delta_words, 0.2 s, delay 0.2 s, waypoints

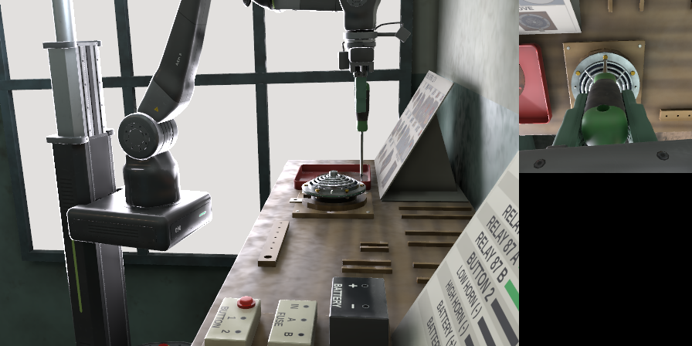R 208 152 1226, 0 100 0, -10 0 -100, 31. Base. Camera 378, -1 23 97, 100 4 0

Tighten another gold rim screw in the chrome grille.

R right 1 near 4 ccw 51 close 10 B500500500
